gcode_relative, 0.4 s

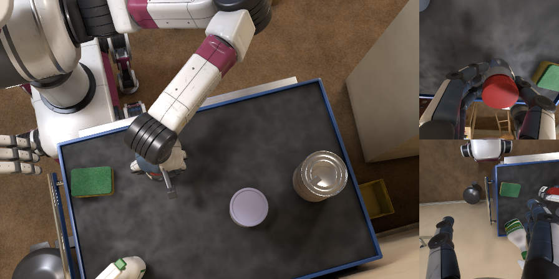R 460 3 1256, 0 0 -100, 0 100 0, 126, tips 0 -75 145, 23 74 147, 0 74 147, -23 74 147. L 485 288 1038, 1 0 -100, 0 -100 0, 53, tips 0 52 145, 23 -9 147, 0 -19 147, -23 -11 147. Camera 692 338 2023, -23 6 -97, 26 97 0

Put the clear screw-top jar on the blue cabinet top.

T1 G91 G1 X0.1 Y0.0 Z0.0
T2 G91 G1 X-26.4 Y-1.2 Z-8.4 A0.0 B0.0 C0.0 S38.8
